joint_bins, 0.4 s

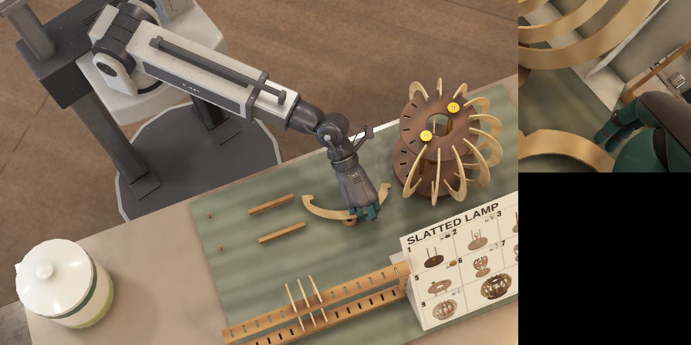R joints -30 81 64 -41 -49 54, 666 248 953, 19 -11 -98, 97 -11 20, 33, tips 15 23 122, 24 71 123, 6 71 123, -8 31 78, -18 32 70. Torso joints 709. Base. Camera 1174 -128 2714, -39 11 -91, 56 82 -14

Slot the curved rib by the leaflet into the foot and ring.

128 128 128 128 128 128 63 128 131 128 128 124 128 128 125 128 128 128 128 128 128 128 128 128 128 128
